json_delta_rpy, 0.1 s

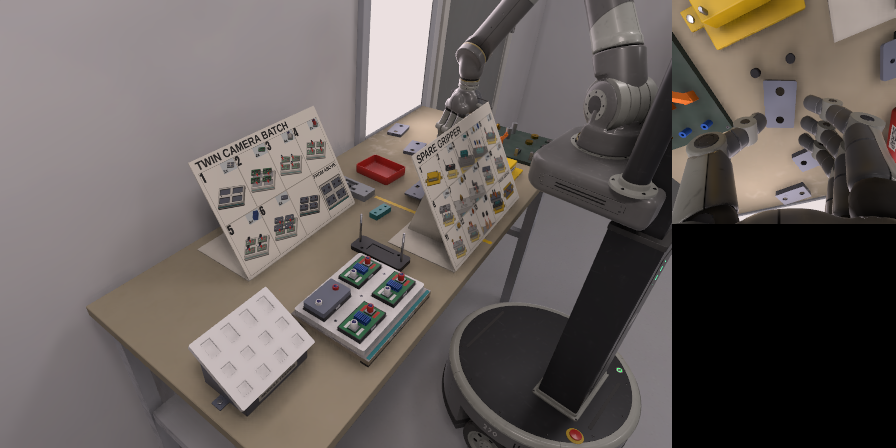R 506 -89 77, 0 0 -100, 26 97 0, 46, tips 0 -36 176, 30 34 178, 0 33 178, -30 34 178. Base. Camera -235 1160 739, 59 -55 -59, -68 -73 0

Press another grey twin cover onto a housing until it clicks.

{"arm": {"position": {"x": -0.3, "y": -1.5, "z": -9.3}, "rotation": {"roll": 0.0, "pitch": 0.0, "yaw": 0.5}}}
